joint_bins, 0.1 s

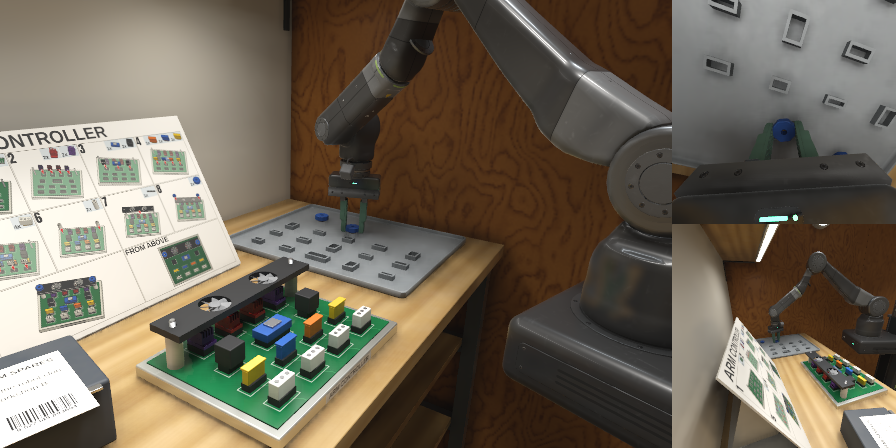R joints 0 63 65 0 52 -131, 675 -62 19, 0 0 -100, 75 66 0, 29. Torso joints 486. Base. Camera -105 638 375, 73 -61 -32, -63 -78 4

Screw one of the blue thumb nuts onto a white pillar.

128 125 129 128 130 128 3 128 128 128 128
